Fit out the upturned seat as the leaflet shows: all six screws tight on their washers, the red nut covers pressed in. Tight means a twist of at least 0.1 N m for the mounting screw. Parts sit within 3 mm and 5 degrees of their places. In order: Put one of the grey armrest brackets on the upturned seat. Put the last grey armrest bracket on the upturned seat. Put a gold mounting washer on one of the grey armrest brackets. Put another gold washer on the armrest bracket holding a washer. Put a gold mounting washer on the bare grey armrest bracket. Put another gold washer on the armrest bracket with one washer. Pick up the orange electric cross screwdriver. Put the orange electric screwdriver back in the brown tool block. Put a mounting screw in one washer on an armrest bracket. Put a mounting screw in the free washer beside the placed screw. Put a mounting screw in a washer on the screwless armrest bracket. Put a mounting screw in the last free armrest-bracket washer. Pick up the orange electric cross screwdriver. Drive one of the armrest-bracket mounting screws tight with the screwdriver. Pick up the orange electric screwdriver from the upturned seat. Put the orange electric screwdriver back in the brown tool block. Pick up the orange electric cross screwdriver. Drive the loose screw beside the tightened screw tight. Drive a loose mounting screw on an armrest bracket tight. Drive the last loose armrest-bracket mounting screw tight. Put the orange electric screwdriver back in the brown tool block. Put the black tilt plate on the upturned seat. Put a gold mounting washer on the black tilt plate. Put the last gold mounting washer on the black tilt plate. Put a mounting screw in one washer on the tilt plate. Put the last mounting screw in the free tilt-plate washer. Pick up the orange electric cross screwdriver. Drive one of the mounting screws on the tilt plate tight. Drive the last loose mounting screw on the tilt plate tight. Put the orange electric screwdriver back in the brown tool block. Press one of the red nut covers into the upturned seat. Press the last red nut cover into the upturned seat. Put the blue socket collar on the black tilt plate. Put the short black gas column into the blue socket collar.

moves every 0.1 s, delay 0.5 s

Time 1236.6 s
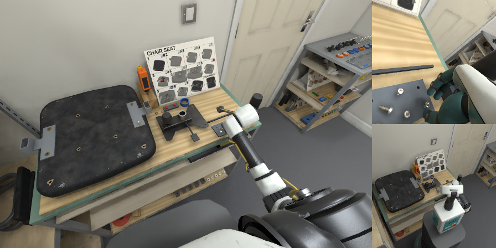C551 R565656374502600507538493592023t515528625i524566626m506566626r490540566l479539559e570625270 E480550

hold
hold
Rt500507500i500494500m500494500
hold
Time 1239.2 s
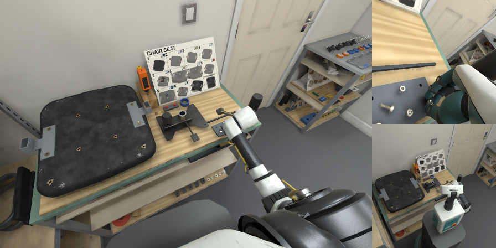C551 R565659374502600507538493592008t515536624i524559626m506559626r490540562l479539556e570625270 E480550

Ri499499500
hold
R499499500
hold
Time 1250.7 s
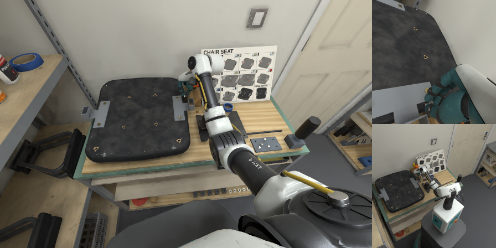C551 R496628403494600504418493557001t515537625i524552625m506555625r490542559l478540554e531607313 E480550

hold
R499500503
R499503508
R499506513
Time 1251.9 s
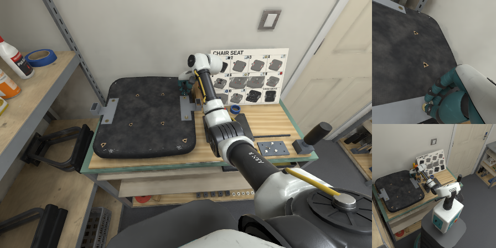C551 R499632411493600504419492559001t515537625i524552625m506555625r490542559l478540554e530601317 E480550

hold
hold
hold
R498498499
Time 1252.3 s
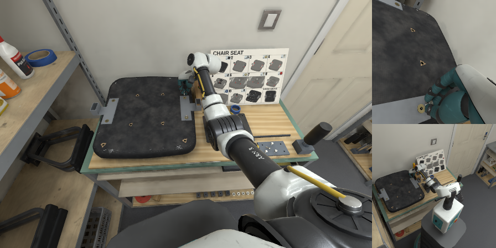C551 R498634414493600504419492559001t515537625i524552625m506555625r490542559l478540554e529596320 E480550

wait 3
R500501498499500499500
R500503499498500499500
R500505499497500499500
R501506499496500499500
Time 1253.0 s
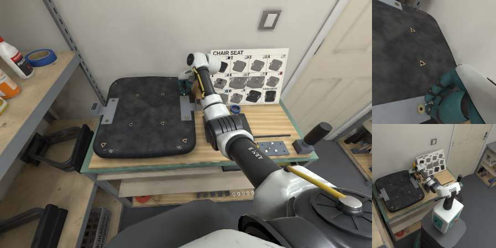C551 R498634414493600504419492559001t515537625i524552625m506555625r490542559l478540554e529596320 E480550

R501506499497500499500
R500503499498500499500
R500501498
hold
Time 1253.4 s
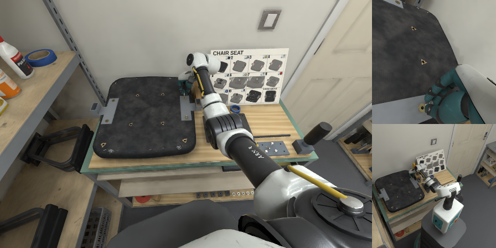C551 R498635414494600502419494559001t515537625i524552625m506555625r490542559l478540554e528595321 E480550

hold
hold
hold
R499499498
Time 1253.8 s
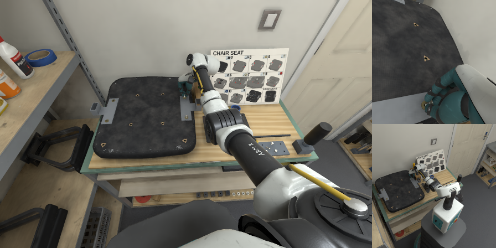C551 R499638414496600498419498559001t515537625i524552625m506555625r490542559l478540554e528592323 E480550

R499500498
R499501499
hold
R499500499
hold
R500501498
R500501498
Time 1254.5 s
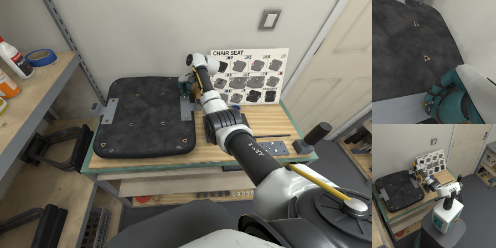C551 R499639414496600498419498559001t515537625i524552625m506555625r490542559l478540554e527592323 E480550

R500502498
hold
R499500499
hold
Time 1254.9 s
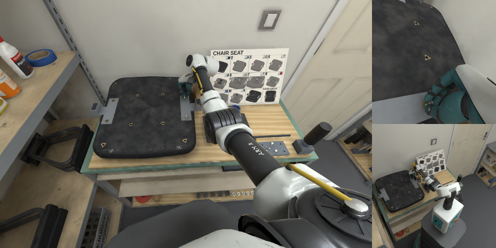C551 R499640414496600498419498559001t515537625i524552625m506555625r490542559l478540554e527592323 E480550

hold
hold
Rt500503499i499499499m500498499
Rt501500500i500499500m500500501
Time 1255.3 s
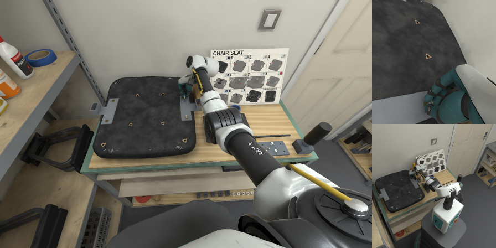C551 R499641414496600498419498559001t515537625i524552625m506555625r490542559l478540554e527592323 E480550

Rt500498500i500502500m500502500
Rt500496500i500504500m500504500
Rt499490499i501513500m500511499r500500502l500500501
Rt500491499i500514500m500511499r500498503l500500503
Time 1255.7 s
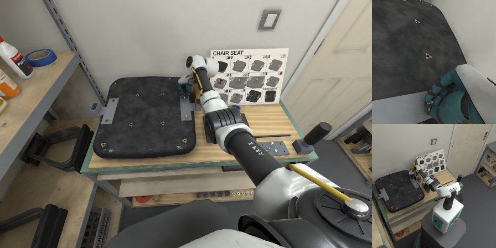C551 R499641414496600498419498559001t515537625i524552625m506554625r490542559l478540554e527591323 E480550

Rt500495499i500509500m500507500r500498503
Rr500498503l500500503
Rt500501500r500500502
R500498498r500500502
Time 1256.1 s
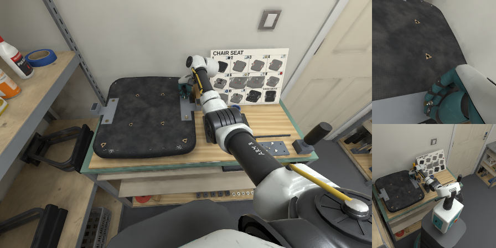C551 R499641415496600498419498559005t515534625i524554625m506556625r490542559l478540554e527591323 E480550

R500497498r500501502l501499502
R500495498
R499492498
R499490498
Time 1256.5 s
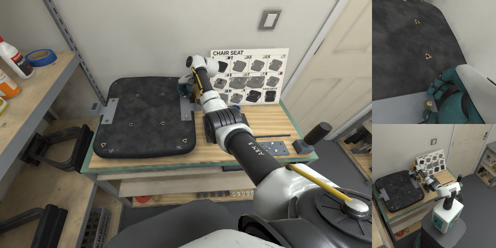C551 R499641415496600498419498559024t515527624i524566625m506566625r490539564l478540558e527591323 E480550

R499491498
Rr500500501
hold
hold
R499490499
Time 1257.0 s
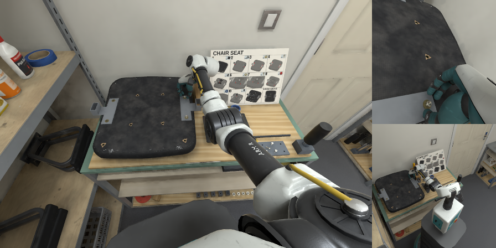C551 R499640414496600498419498559023t515527624i524566625m506566625r490540565l479539559e527592323 E480550

R501482498500501500500
R507478494500505500500
R514481487500510500500
R519485483501514500500
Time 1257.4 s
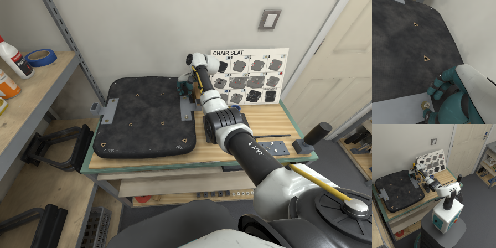C551 R499638414496600498419498559023t515527624i524566625m506566625r490540566l479539560e527592323 E480550

R520490481501517500500
R521495481500517499500
R520497481500517499500
R520497481500517499500
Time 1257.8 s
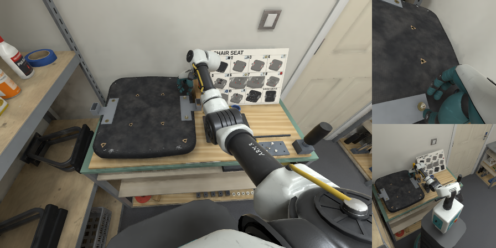C551 R500633414496600498421498561023t515527624i524566625m506566625r490540566l479539560e528593322 E480550

R520497480501517500500
R520498481501517500500
R521499481500517499500
R520498481500517499500
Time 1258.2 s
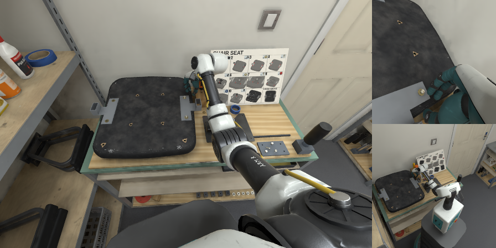C551 R508629407496600500436497577023t515527624i524566625m506566625r490540566l479539560e534606314 E480550

R520497481500517500500
R520497481500517500500
R520497481501516499500
R520498481501517499500
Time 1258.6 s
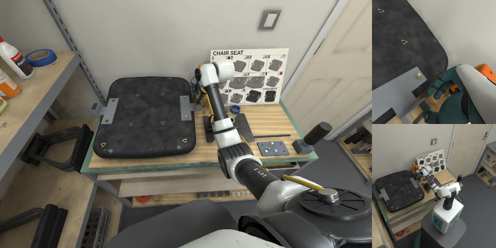C551 R517629400496600503457496590023t515527624i524566625m506566625r490540566l479539560e539615305 E480550

R519498481500517499500
R519498481500517499500
R520497481500517499500
R520497481501517499500
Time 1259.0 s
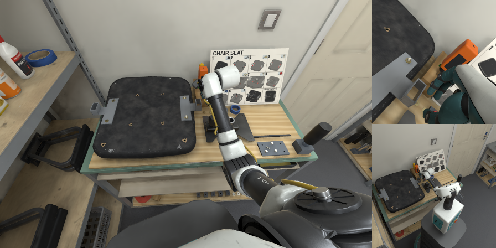C551 R526628392497600504480496598023t515527624i524566625m506566625r490540566l479539560e543620299 E480550

R520497481501517499500
R519498481500517500500
R519499482500516500500
R517499484500515499500
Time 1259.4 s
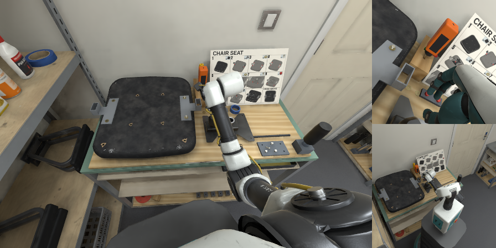C551 R534628385499600505504495600023t515527624i524566625m506566625r490540566l479539560e546624292 E480550

R515498486500513499500
R511498488500510499500
R508499491500507500500
R504499495500504500500
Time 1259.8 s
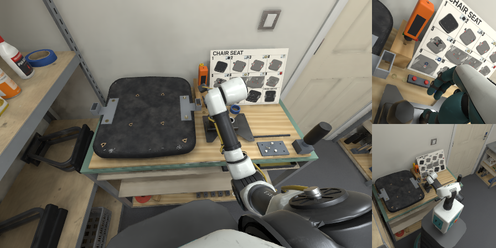C551 R543627378501600507528493596023t515527624i524566625m506566625r490540566l479539560e549627287 E480550

hold
hold
hold
hold
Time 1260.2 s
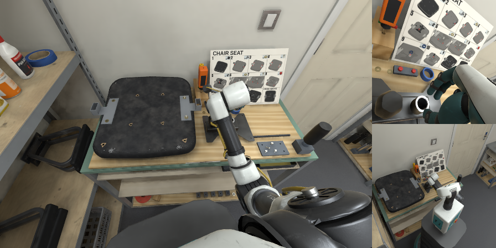C551 R549628372502600507546493589023t515527624i524566625m506566625r490540566l479539560e552628284 E480550

hold
hold
R499499500
hold
hold
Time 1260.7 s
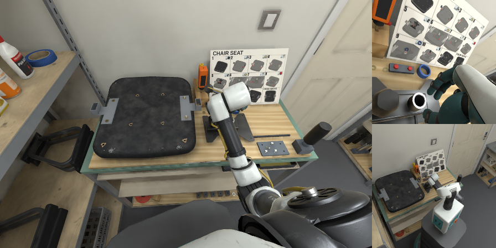C551 R550628371503600507549493587023t515527624i524566625m506566625r490540566l479539560e553628284 E480550

R499498499
hold
B500500496
B500500485
B500499468
B500499453
B500499441
B500498434
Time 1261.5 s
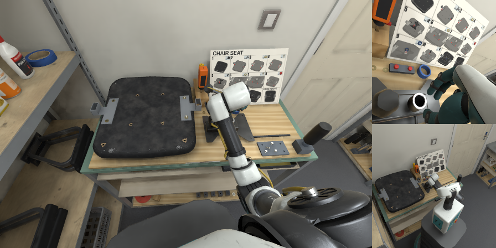C551 R551628371503600506549493587023t515527624i524566625m506566625r490540566l479539560e553628284 E480550

B500498432
B500499436
B500499443
B500499456
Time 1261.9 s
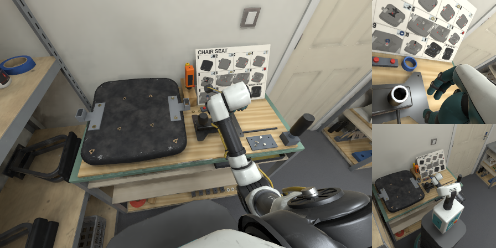C551 R556625368503600506551493586023t515527624i524566625m506566625r490540566l479539560e555625282 E480550

B500499471
B500499487
hold
hold
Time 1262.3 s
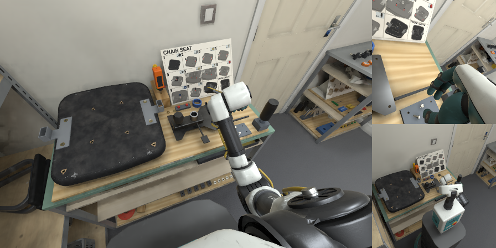C551 R557628371503600506551493586023t515527624i524566625m506566625r490540566l479539560e556628285 E480550

hold
hold
hold
R501506500500501500500
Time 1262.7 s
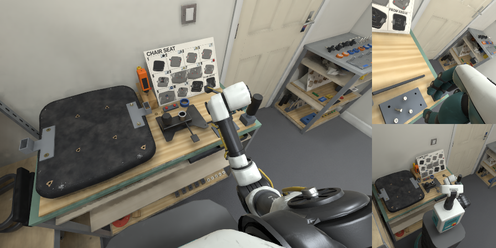C551 R554628372502600507549493587023t515527624i524566625m506566625r490540566l479539560e556628285 E480550

R502514501500502500500
R503524501500503500500
R503529502501504500500
R505535503500504499500
R506536503500504499500
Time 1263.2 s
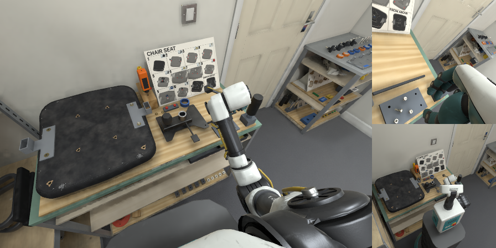C551 R554628372503600506549493587023t515527624i524566625m506566625r490540566l479539560e556628285 E480550

R506534503
R504530502501502500500
R502522501
R500515499
